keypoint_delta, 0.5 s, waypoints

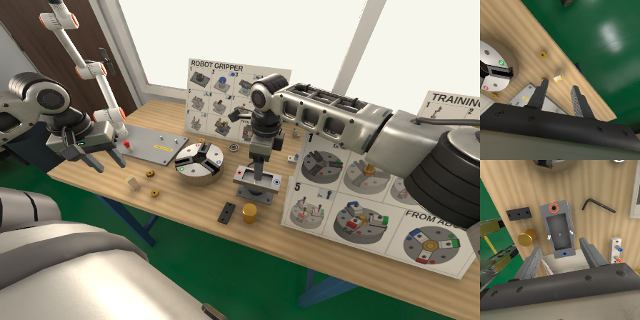R 61 369 340, 1 100 0, 30 -1 95, 74. L -346 351 324, 1 99 10, -96 4 -29, 44. Base. Head 29 46. Camera 500, 0 72 70, 100 0 0

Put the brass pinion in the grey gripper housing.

R553372462532499493502500500 L480538512501498464494503484 B500500500
